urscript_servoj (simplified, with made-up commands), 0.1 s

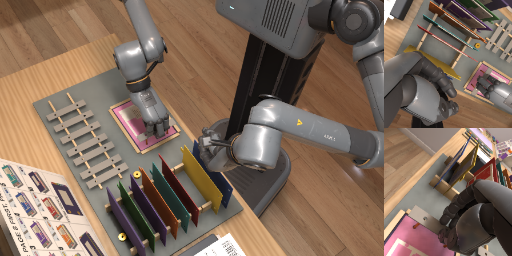R joints 9 60 -43 133 57 -52 -17, 394 -100 70, 2 3 -100, 31 95 3, 6, tips 17 37 122, 25 58 123, 6 61 123, -14 43 57. L joints 30 57 -23 125 99 -91 111, 432 85 257, -50 -79 -36, -34 -20 92, 5, tips 17 -36 124, 24 -58 124, 6 -58 124, -14 -58 121. Torso joints 731. Camera 903 357 1091, -47 -31 -83, -63 77 6
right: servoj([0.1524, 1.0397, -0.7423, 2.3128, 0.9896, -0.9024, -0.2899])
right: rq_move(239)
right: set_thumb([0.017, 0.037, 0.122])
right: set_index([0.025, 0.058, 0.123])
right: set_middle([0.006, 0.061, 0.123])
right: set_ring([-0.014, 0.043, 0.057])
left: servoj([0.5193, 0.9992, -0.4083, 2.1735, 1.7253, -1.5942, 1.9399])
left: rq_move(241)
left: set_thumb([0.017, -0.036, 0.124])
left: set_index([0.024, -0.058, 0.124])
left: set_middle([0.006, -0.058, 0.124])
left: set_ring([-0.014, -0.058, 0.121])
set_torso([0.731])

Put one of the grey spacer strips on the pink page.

right: servoj([0.1507, 1.0346, -0.7476, 2.3086, 0.9819, -0.9000, -0.2905])
right: rq_move(255)
right: set_thumb([0.018, 0.047, 0.119])
right: set_index([0.025, 0.054, 0.122])
right: set_middle([0.006, 0.056, 0.121])
right: set_ring([-0.013, 0.043, 0.057])
left: set_thumb([0.017, -0.036, 0.123])
left: set_index([0.024, -0.057, 0.124])
left: set_middle([0.006, -0.058, 0.125])
